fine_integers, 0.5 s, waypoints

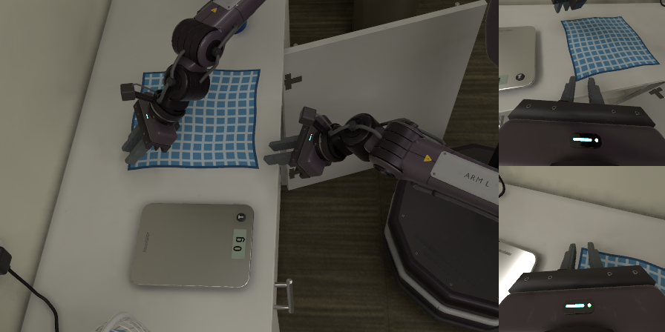R 695 -497 782, 64 -27 -72, -39 -92 0, 22. L 491 -295 782, 40 -72 -56, -87 -49 0, 23. Camera 898 213 1734, -31 -45 -84, -75 66 -8
69529,-49745,78226,27264,-5489,11045,2206,49055,-29468,78192,20902,-12268,11055,2318

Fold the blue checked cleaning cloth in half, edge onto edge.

69952,-50398,75526,27255,-5491,11068,1906,51321,-33018,75600,20893,-12241,11086,2018
